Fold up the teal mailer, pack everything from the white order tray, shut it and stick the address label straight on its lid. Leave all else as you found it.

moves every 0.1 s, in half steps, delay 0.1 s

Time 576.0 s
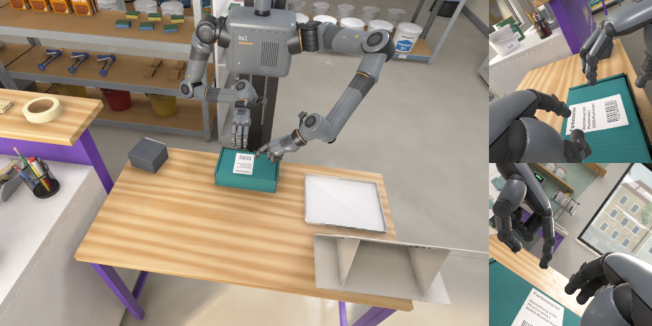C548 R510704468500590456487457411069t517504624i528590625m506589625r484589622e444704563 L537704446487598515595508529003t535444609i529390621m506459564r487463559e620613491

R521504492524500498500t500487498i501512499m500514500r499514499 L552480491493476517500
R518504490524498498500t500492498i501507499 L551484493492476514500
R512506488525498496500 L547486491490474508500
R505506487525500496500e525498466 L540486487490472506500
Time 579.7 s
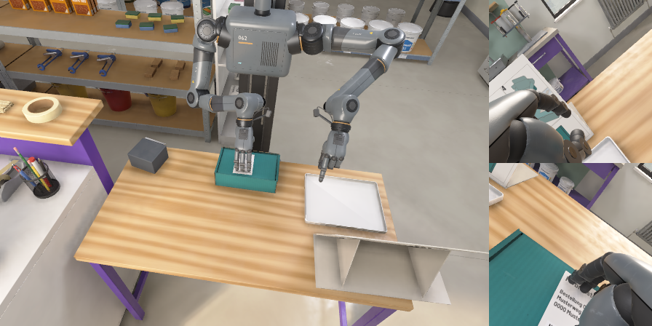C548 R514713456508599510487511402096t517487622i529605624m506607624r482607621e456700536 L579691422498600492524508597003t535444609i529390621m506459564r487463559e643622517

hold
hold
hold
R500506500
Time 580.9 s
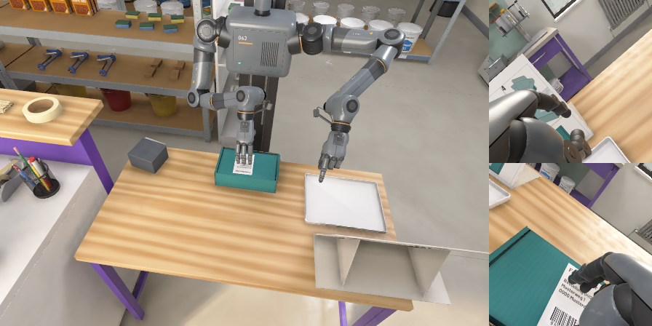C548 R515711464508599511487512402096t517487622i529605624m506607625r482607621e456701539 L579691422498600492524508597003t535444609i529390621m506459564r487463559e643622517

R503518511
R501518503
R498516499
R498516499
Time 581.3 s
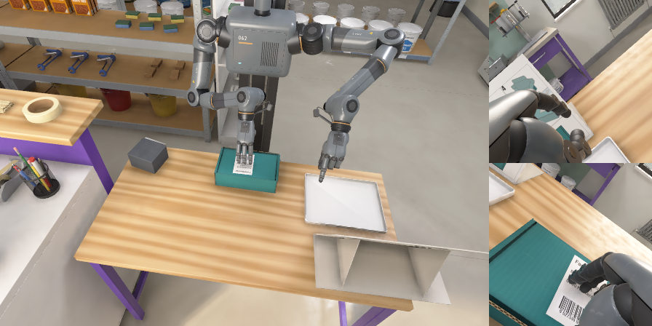C548 R515714466508599511487512402096t517487622i529605624m506607625r482607621e455703542 L579691422498600492524508597003t535444609i529390621m506459564r487463559e643622517

R497518501m500501500
R497518501
hold
hold
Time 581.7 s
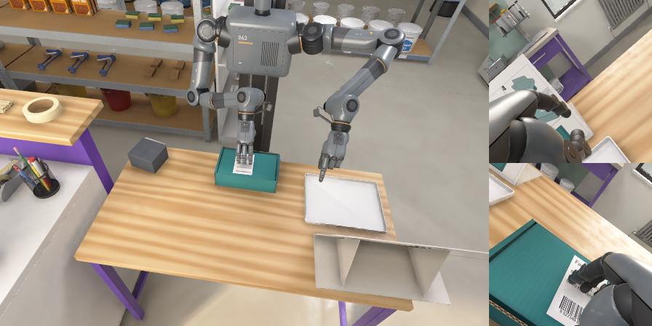C548 R515714466508599509487510401096t517487622i529605624m506606624r482607621e455703543 L579691422498600492524508597003t535444609i529390621m506459564r487463559e643622517

R498504499
R500494500
R500486504m500501501e502496489
R502482513
R503484523
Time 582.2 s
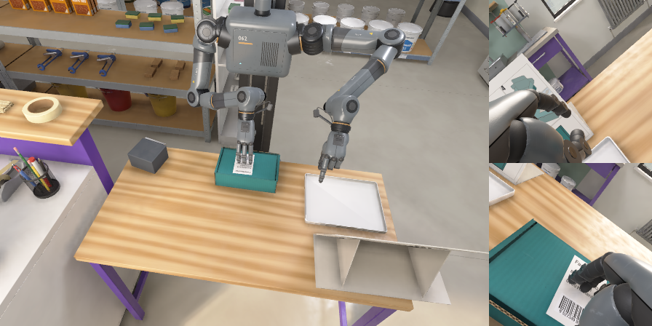C548 R515713466508599511487512402096t517487622i529605624m506608625r482607621e455702542 L579692422498600492524508597003t535444609i529390621m506459564r487463559e643622517

R506488529m500499500
R505500535
R505512535
R504518525
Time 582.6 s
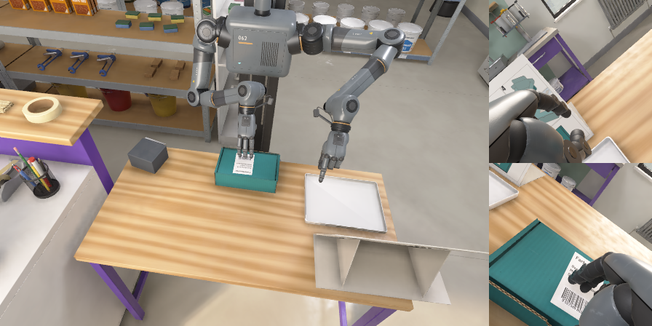C548 R516711472508599511487512402096t517487622i529605624m506607625r482607621e455703544 L579691422498600492524508597003t535444609i529390621m506459564r487463559e643622517

R500520512
R501518503
R498516499
R498520499
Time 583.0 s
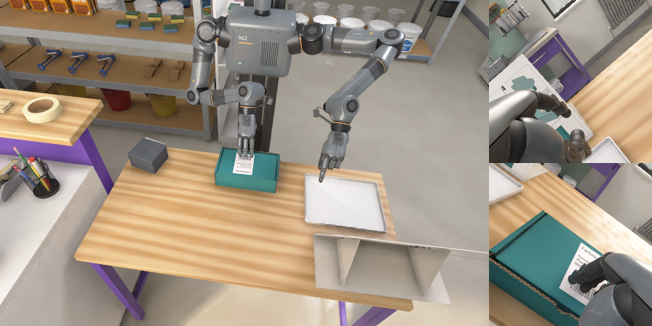C548 R517714476508599511487512402096t517487622i529605624m506607625r482607621e454704548 L579691422498600492524508597003t535444609i529390621m506459564r487463559e643622517

R498522499
hold
hold
Rm500502501
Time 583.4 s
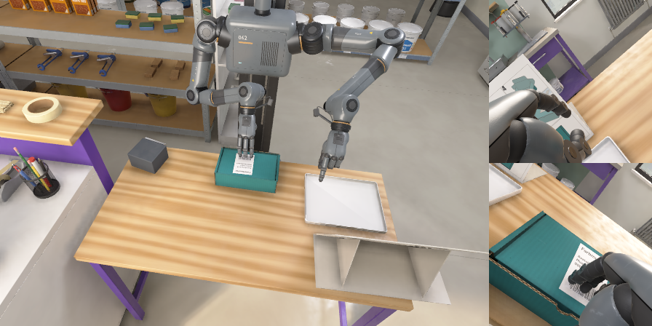C548 R517715476508599508487509401096t517487622i529605624m506606624r482607621e453704548 L579691423498600492524508597003t535444609i529390621m506459564r487463559e643622517

hold
R498516499
R499500502m500503501
R500482507504500500500
R507476523496500502500
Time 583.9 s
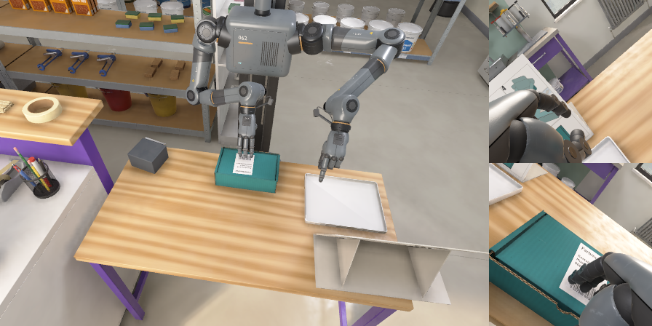C548 R517714476507599509487510401096t517487622i529605624m506608625r482607621e453704548 L579692422498600492524508597003t535444609i529390621m506459564r487463559e643622517

R516480544490500506500m500499500
R520494553484500507500m500498500
R519508551483500506500e480500523
R517526542483500506500e474498524
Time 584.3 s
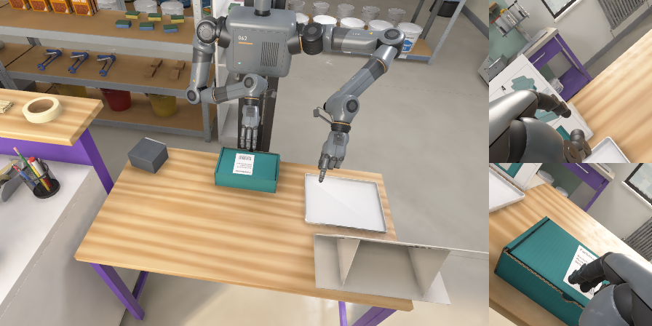C548 R520711485503600499486500401096t517487622i529605624m506608625r482607621e453705551 L579691422498600492524508597003t535444609i529390621m506459564r487463559e643622517

R513538533483500506500e475498527
R510542522485498505500e478498522
R506544510486498504500e480496514
R505548503489500503500e484496511
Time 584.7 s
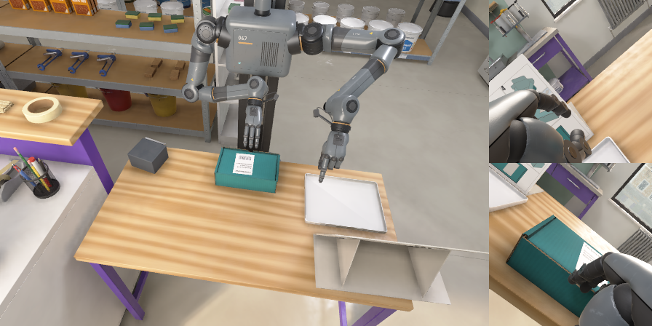C548 R522719491499599486487486402096t517487622i529605624m506607625r482607621e448704556 L579692422498600492524508597003t535444609i529390621m506459564r487463559e643622517

R504550500491500504500e489498510
R503532499494500503500e494498506
Re497500501
R500500500
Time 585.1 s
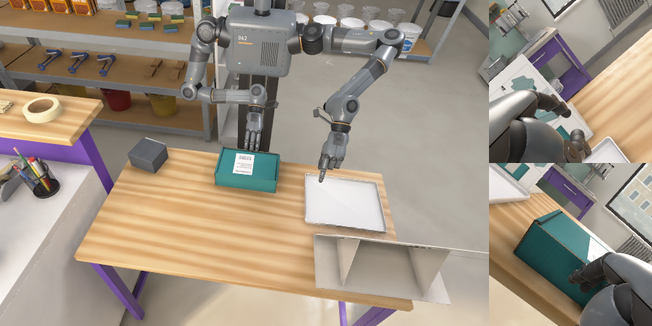C548 R523727491496598480487480403096t517487622i529605624m506607625r482607621e445703558 L579691422498600492524508597003t535444609i529390621m506459564r487463559e643622517

hold
hold
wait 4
R497500494
R495500485
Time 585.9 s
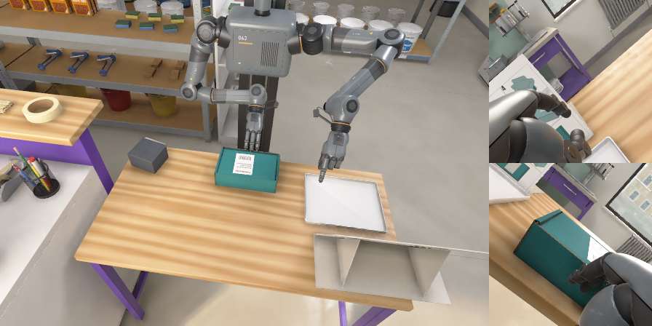C548 R523727491496598480488480403096t517487622i529605624m506607625r482607621e445704558 L579691422498600492524508597003t535444609i529390621m506459564r487463559e643622517

R495500481
R496500479
R496502472
R495502462
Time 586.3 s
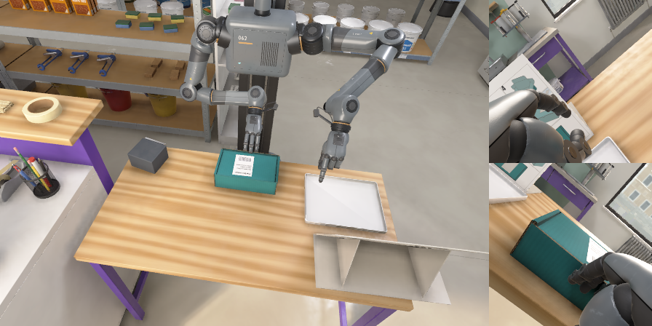C548 R522727486496598480488480403096t517487622i529605624m506606625r482607621e445703556 L579691422498600492524508597003t535444609i529390621m506459564r487463559e643622517

R494502448m500501499
R493500438e503494464
R490500434e502492462
R490500434m500502500e504492465
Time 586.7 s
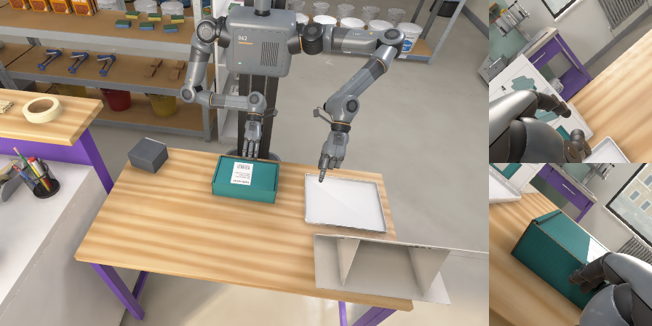C548 R521727475496598480488480403096t517487622i529605624m506606624r482607621e446703550 L579692422498600492524508597003t535444609i529390621m506459564r487463559e643622517

R489500436e505492468
R487500436e502490469
R486500434e503490467
R486500434e504488465
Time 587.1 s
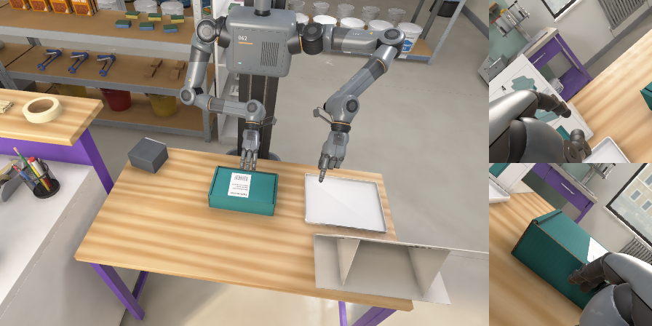C548 R518727460496598481488480403096t517487622i529605624m506607625r482607621e447701543 L579691422498600492524508597003t535444609i529390621m506459564r487463559e643622517

R489500433
R490500434
R491502437
R489502436
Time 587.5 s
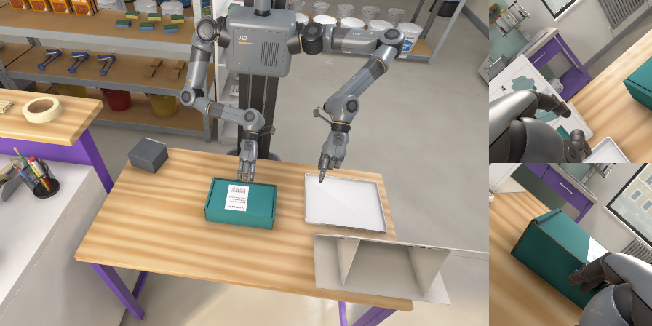C548 R516728445496598481488480403096t517487622i529605624m506607625r482607621e449698535 L579691422498600492524508597003t535444609i529390621m506459564r487463559e643622517

R488500435
R490498434e509480461
R489496433e509478461
R488498435e511480465
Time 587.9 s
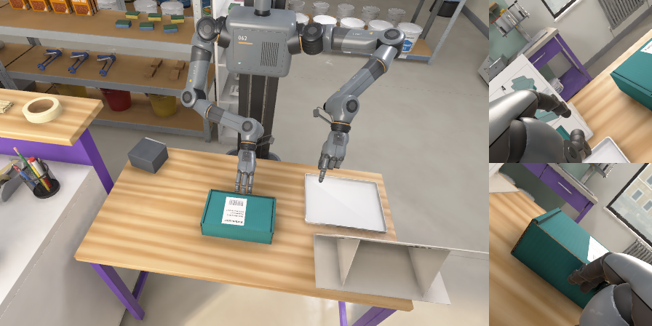C548 R513728431496598481488480403096t517487622i529605624m506607625r482607621e451694527 L579692422498600492524508597003t535444609i529390621m506459564r487463559e643622517

R491498444e513482470
R492498454e513484475
R494500464e509486480
R496500472
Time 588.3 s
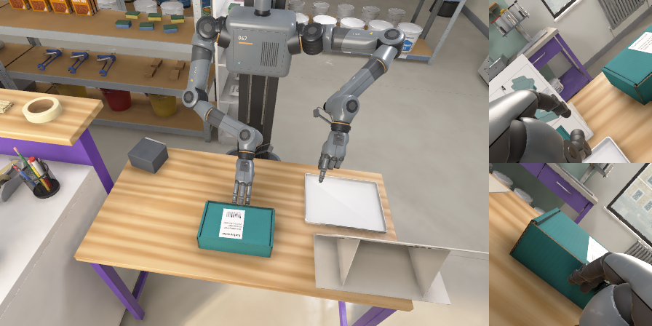C548 R511727419496598481487481403096t517487622i529605624m506607625r482607621e454690520 L579691422498600492524508597003t535444609i529390621m506459564r487463559e643622517

hold
hold
R500500500
hold
R500498507m500500499
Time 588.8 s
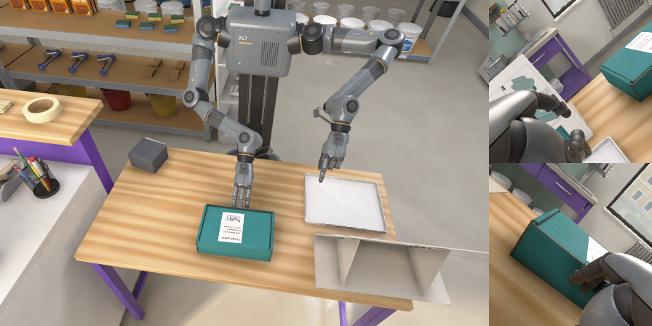C548 R511727416496598480487480403096t517487622i529605624m506607625r482607621e456689518 L579692422498600492524508597003t535444609i529390621m506459564r487463559e643622517

R501488538
R499474569501502498500m500499500
R485464572
R470462563503504499500m500500501
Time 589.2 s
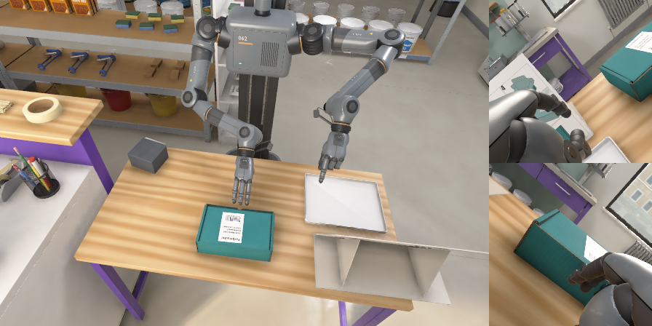C548 R511725424497598481487480403096t517487622i529605624m506607624r482607621e452692523 L579692422498600492524508597003t535444609i529390621m506459564r487463559e643622517

R452464558504504500500e455506534
R439466557506504501500e445500537
R426464554506504501500e444498544
R418462552505506499500e443496550
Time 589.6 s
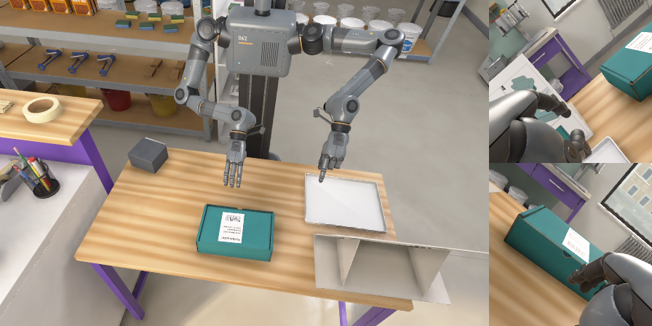C548 R502717437497598483484482403096t517487622i529605624m506607625r482607621e442694531 L579692422498600492524508597003t535444609i529390621m506459564r487463559e643622517

R414464551505506499500e442494551
R414468551504504500500
R418474552504504500500
R421478551504506500500
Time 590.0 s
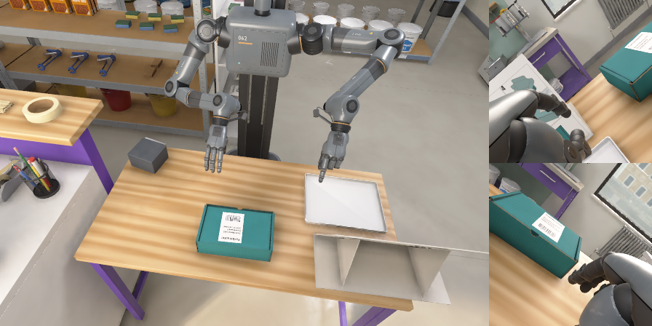C548 R484709449497599485481485403096t517487622i529605624m506607625r482607621e430692543 L579692422498600492524508597003t535444609i529390621m506459564r487463559e643622517

R423482548504506500500
R424486546504504500500
R422486545504504500500e458472563
R421484544504506500500e461468565
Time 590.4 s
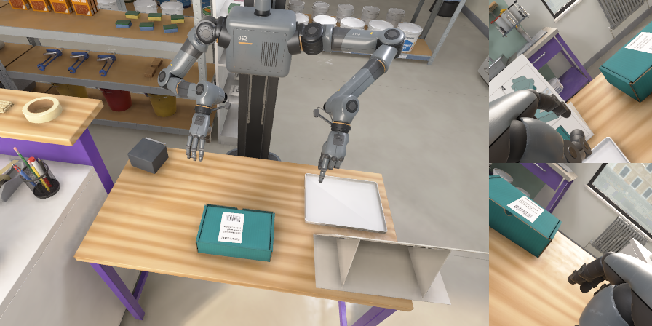C548 R467705459497599488477488403096t517487622i529605624m506607625r482607621e420689558 L579692422498600492524508597003t535444609i529390621m506459564r487463559e643622517

R418486544504506500500
R418488544504506500500
R419492543504506500500
R417494542505506499500
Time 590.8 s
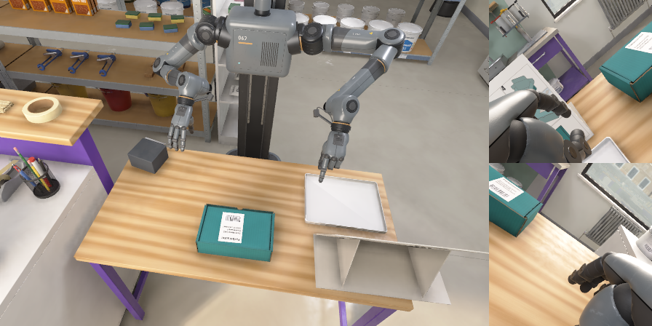C548 R449702469497600491473491404096t517487622i529605624m506607625r482607621e413682574 L579692422498600492524508597003t535444609i529390621m506459564r487463559e643622517

R416494541
R414496540503504499500
R414496540504506500500
R419496538504506500500
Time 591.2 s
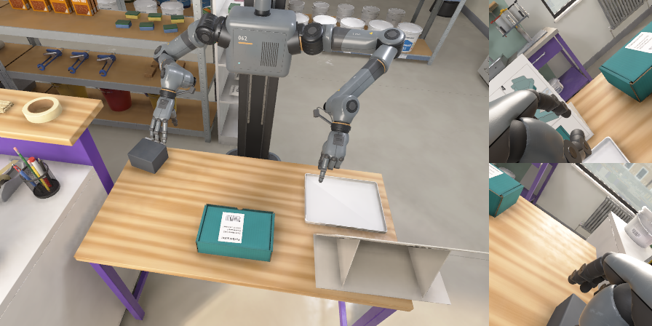C548 R430700478499600494470494405096t517487622i529605624m506607625r482607621e413677589 L579692422498600492524508597003t535444609i529390621m506459564r487463559e643622517

R451498524
R483500509
R500500500
hold
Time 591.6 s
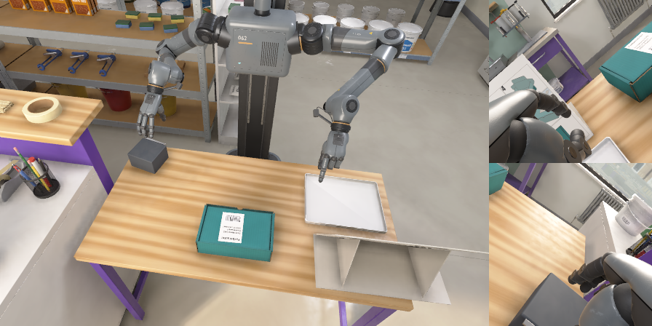C548 R419700484499600496468496405096t517487622i529605624m506607625r482607621e414674597 L579691422498600492524508597003t535444609i529390621m506459564r487463559e643622517

hold
hold
Lt500501501
Lt498514509i500501501m500502511r500502505
Lt491538516i500502502m500489540r501501527
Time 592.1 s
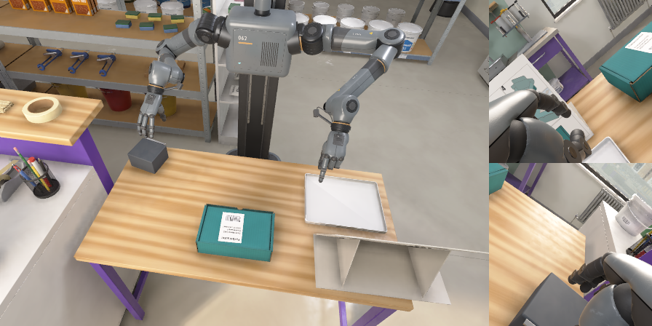C548 R419700484498600496468496405096t517487622i529605624m506607625r482607621e414674596 L579691422498600492524508597003t535445609i529390621m506459564r487463559e643622517

Lt487557513i500503502m500459556r499472557
Lt486551505i500503502m500435546r496443556
Lt489535497m500444521r495437534
Lt493517496m500469503
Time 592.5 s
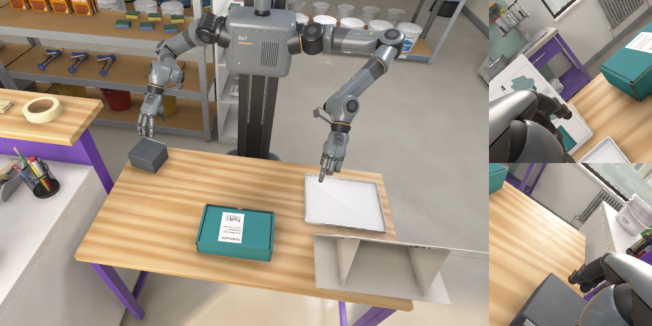C548 R419700484498600496468496405096t517487622i529605624m506607625r482607621e414674596 L579692422498600492524508597070t524496626i529393623m506426621r486442615e643622517

Lm500488499r498482499
Lr499488498
Lm500498500
hold
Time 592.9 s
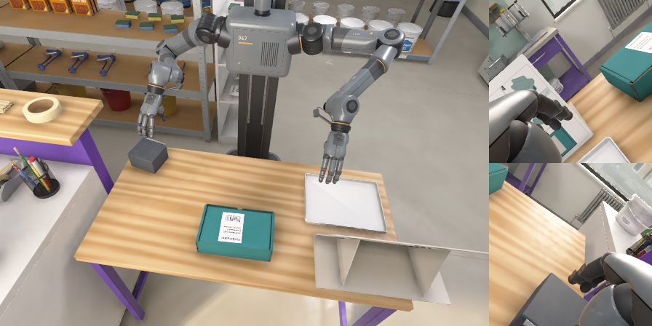C548 R419700484498600496468496405096t517487622i529605624m506607625r482607621e414674596 L579692422498600492524508597096t517513622i529394623m506393625r483398622e643622517

R500496500e497492501 L500496500
R500488500e497484501 L500488500e498488499
R500480500e499478502 L500478500e498478499
R499470502e502470501 L499470502e500470500
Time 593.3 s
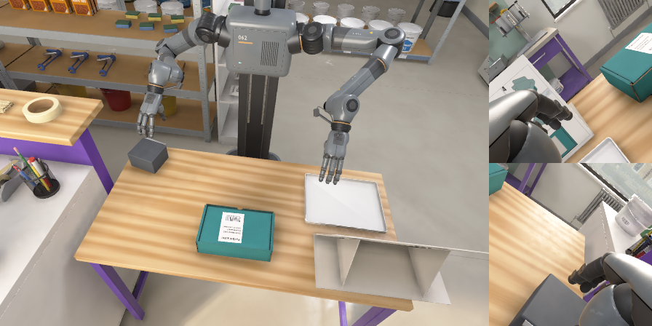C548 R419699484498600496468496405096t517487622i529605624m506607625r482607621e414673596 L579690422498600492524508597096t517513622i529394623m506393625r482393621e643621517

R499462502e500462500 L499462502e500462500
R500454500e498458499 L500454500e500458500
R500450500e498458499 L500450500e499456502
R500452500e498458499 L502452501e499456502
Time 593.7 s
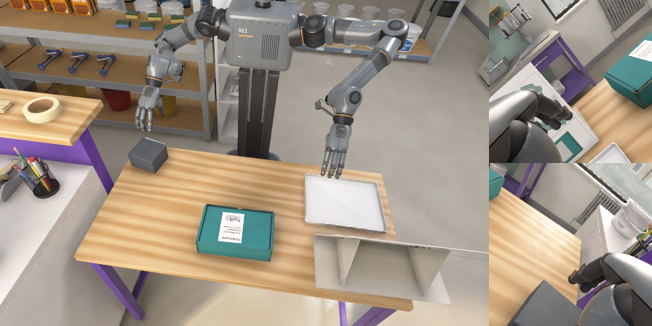C548 R419690484498600496468496406096t517487622i529605624m506607625r482607621e414665596 L579682422498600492524508597096t517513622i529394623m506393625r482393621e643613517

R500458500e498460499 L500456500e500458500
R500462500e500462500 L500462500e500462500
R500462500e500462500 L500464500e500464500
R500462500e500462500 L500464500e500464500
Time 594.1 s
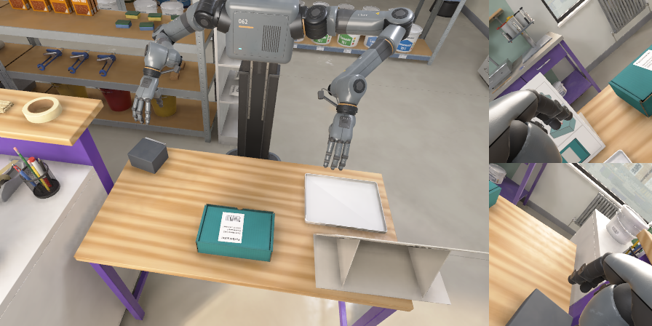C548 R419681484498600496468496405096t517487622i529605624m506607625r482607621e413656596 L579672422498600492524508597096t517513622i529394623m506393625r482393621e643603517

R500462500e500462500 L500464500e500462500
R500464500e502462501 L500462500e500462500
R500460500e502460501 L500458500e500460500
R500458500e500458500 L500458500e500458500
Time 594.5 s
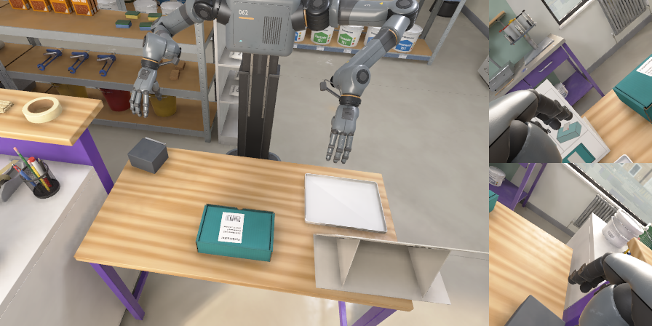C548 R419672484498600496468496405096t517487622i529605624m506607625r482607621e413647596 L579664422498600492524508597096t517513622i529394623m506393625r482393621e643595517

R500460500e500458500 L500460500e498458499
R500460500e500460500 L500458500e500458500
R500458500e500460500 L500456500e500460500
R500460500e500460500 L500462500e500460500
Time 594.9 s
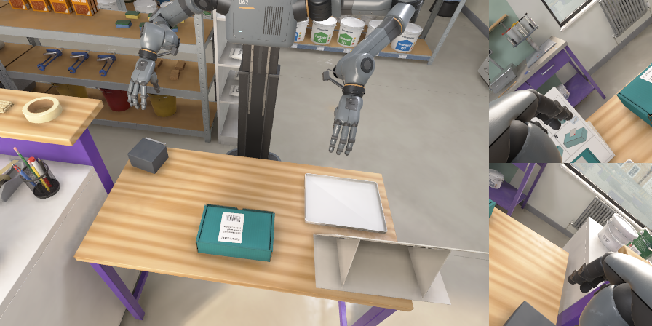C548 R419663484498600496468496405096t517487622i529605624m506607625r482607621e413638596 L579654422498600492524508597096t517513622i529394623m506393625r482393621e643586517

R500462500e500460500 L502464501e500460500
R500462500e500460500 L500460500e500460500
R500458500e500460500 L500458500e500460500
R500458500e500460500 L500458500e500460500
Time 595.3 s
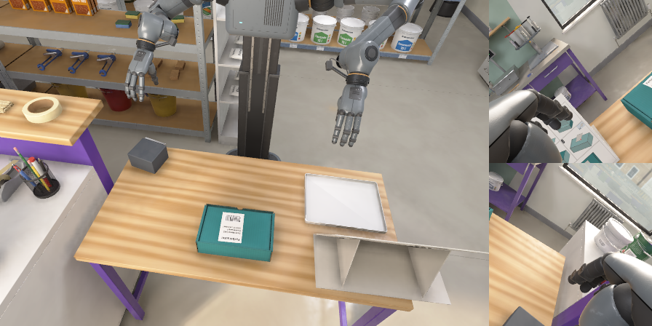C548 R419654484498600496468496405096t517487622i529605624m506607625r482607621e413629596 L579646422498600492524508597096t517513622i529394623m506393625r482393621e643577517

R500460500e502460501 L500462500e500460500
R500458500e502458501 L500458500e500458500
R502458501e501456503 L500458500e500456500
R502464501e501458503 L500464500e499460497
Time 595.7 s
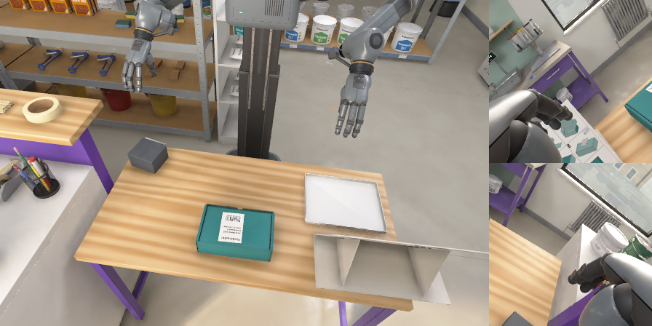C548 R419645484498600496468496405096t517487622i529605624m506607625r482607621e414620596 L579637422498600492524508597096t517513622i529394623m506393625r482393621e643568517

R500474500e502464504 L500472500e499466497
R500484500e502478501 L499484502e499478497
Re500492500 L499494502
L500498500
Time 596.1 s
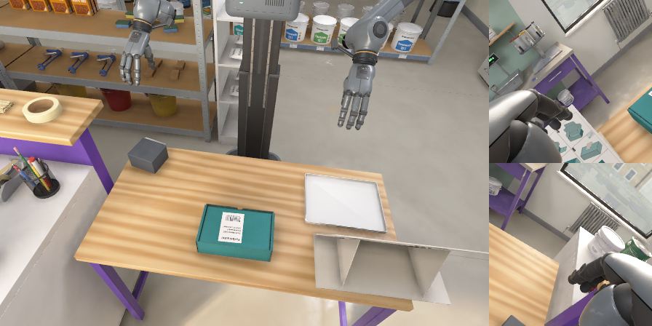C548 R419639484498600496468496405096t517487622i529605624m506607625r482607621e414613596 L579630422498600492524508597096t517513622i529394623m506393625r482393621e643560517

hold
hold
hold
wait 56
B503500500
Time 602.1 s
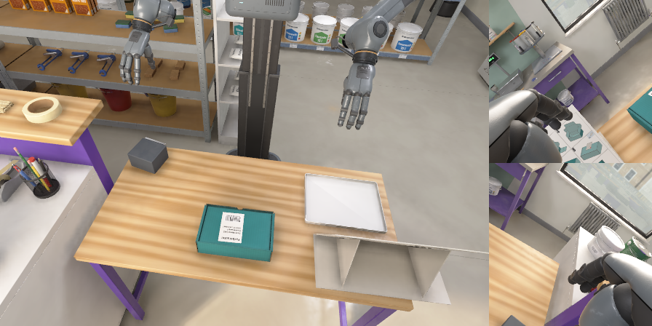C548 R419639484498600496468496405096t517487622i529605624m506607625r482607621e414613596 L579630422498600492524508597096t517513622i529394623m506393625r482393621e643560517

B511500500
B523500500
R498502492 B535500499
B546500498
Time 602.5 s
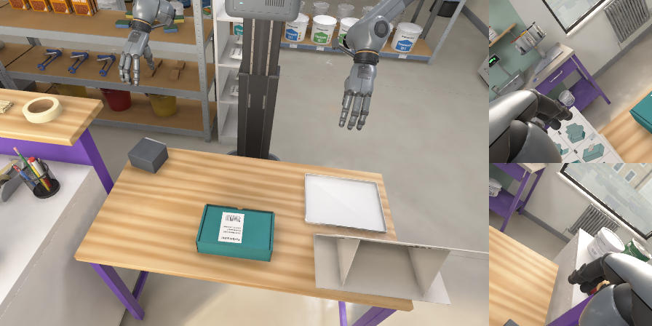C548 R419638480498600495468495405096t517487622i529605624m506607625r482607621e413613591 L579629419498600491523509597096t517513622i529394623m506393625r482393621e642560512

B554500497
B559500498
B562500498
B562500499
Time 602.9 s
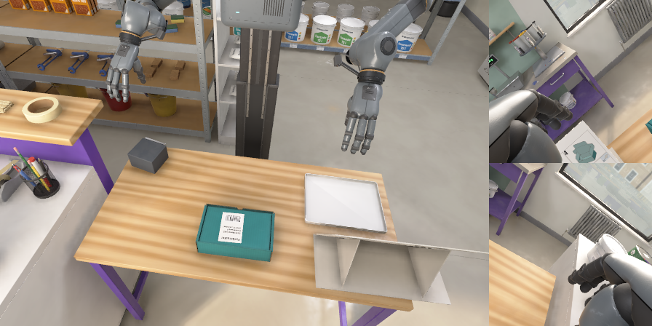C548 R415639456498600496468496405096t517487622i529605624m506607625r482607621e410613569 L575630394498600492524508597096t517513622i529394623m506393625r482393621e639560489

B560500499
B555500499
B548500499
B539500500
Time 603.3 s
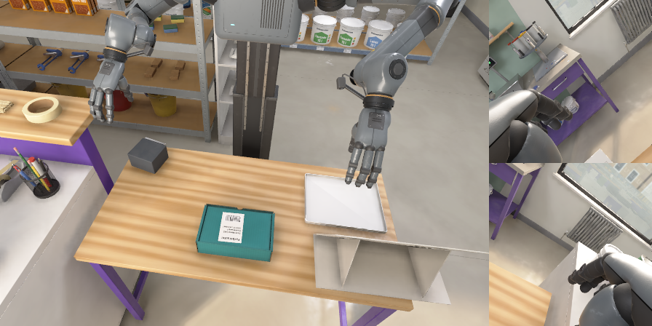C548 R411639430498600496467496406096t517487622i529605624m506607625r482607621e406613543 L571630368498600492524508597096t517513622i529394623m506393625r482393621e635560463

B529500500
B517500500
hold
hold
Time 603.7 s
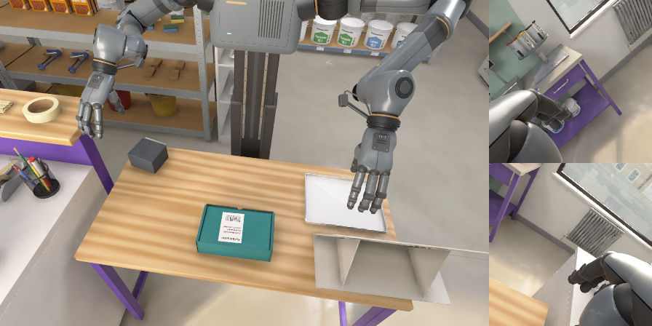C548 R409639416498600497467496406096t517487622i529605624m506607625r482607621e405612530 L568631354498600493524508597096t517513622i529394623m506393625r482393621e633560449

hold
hold
hold
hold
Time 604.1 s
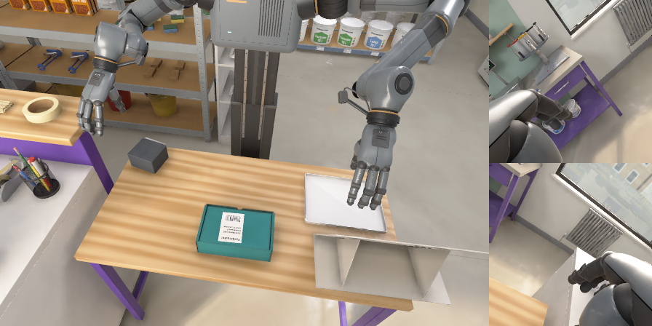C548 R409638419498600496467495406096t517487622i529605624m506607625r482607621e405612530 L569630356498600492524508597096t517513622i529394623m506393625r482393621e633560449

hold
hold
hold
hold
